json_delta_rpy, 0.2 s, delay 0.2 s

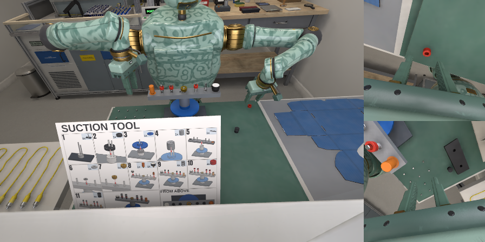R 419 -202 211, 0 -1 -100, 94 -34 0, 30. L 326 315 59, -33 -6 -94, 18 -98 0, 46. Base. Camera 986 -5 577, -72 -2 -70, 2 100 -5

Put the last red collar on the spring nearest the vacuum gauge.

{"left": {"position": {"x": 0.1, "y": -1.1, "z": -15.5}, "grip": 0.31}}
